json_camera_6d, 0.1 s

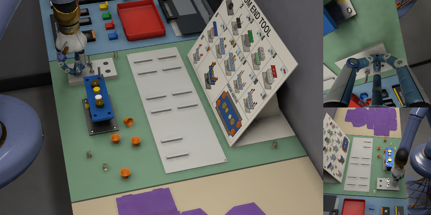R -264 -117 1649, 0 72 69, -78 -43 46, 4, tips 0 -9 147, 9 5 147, -9 5 147. Base. Camera 1092, 0 -73 -69
{"arm": {"position": [-0.264, -0.117, 1.649], "rotation": [-0.627, 0.539, -0.563, -0.779, -0.430, 0.456], "gripper": 0.004, "thumb": [0.000, -0.009, 0.147], "index": [0.009, 0.005, 0.147], "middle": [-0.009, 0.005, 0.147]}, "base": [0.000, 0.000, 0.000]}

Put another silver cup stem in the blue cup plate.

{"arm": {"position": [-0.264, -0.117, 1.649], "rotation": [-0.627, 0.539, -0.563, -0.779, -0.430, 0.456], "gripper": 0.000, "thumb": [0.000, -0.005, 0.144], "index": [0.002, 0.001, 0.142], "middle": [-0.002, 0.001, 0.143]}, "base": [0.000, 0.000, 0.000]}
